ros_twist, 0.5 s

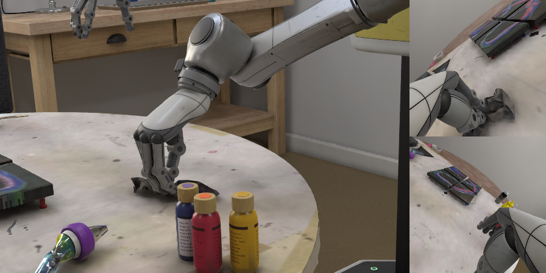R 548 -439 213, 0 0 -100, 100 0 0, 104, tips 9 -10 133, 25 112 135, 7 113 135, -11 113 131. L 744 33 21, 0 0 -100, -100 -4 0, 0, tips 17 -43 134, 26 -56 136, 5 -53 136, -11 -52 131. Camera 1280 832 357, -59 -76 -26, -78 62 -5

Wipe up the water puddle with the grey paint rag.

right_twist: {linear: {x: 0.000, y: 0.000, z: 0.000}, angular: {x: 0.00, y: 0.00, z: 0.00}}
right_gripper: {position: 0.104}
right_thumb: {thumb_x: 0.000, thumb_y: 0.000, thumb_z: 0.000}
right_index: {index_x: 0.000, index_y: 0.000, index_z: 0.000}
right_middle: {middle_x: 0.000, middle_y: 0.000, middle_z: 0.000}
right_ring: {ring_x: 0.000, ring_y: 0.000, ring_z: 0.000}
left_twist: {linear: {x: 0.000, y: 0.000, z: 0.000}, angular: {x: 0.00, y: 0.00, z: 0.00}}
left_gripper: {position: 0.000}
left_thumb: {thumb_x: 0.000, thumb_y: 0.000, thumb_z: 0.000}
left_index: {index_x: 0.000, index_y: 0.000, index_z: 0.000}
left_middle: {middle_x: 0.000, middle_y: 0.000, middle_z: 0.000}
left_ring: {ring_x: 0.000, ring_y: 0.000, ring_z: 0.000}
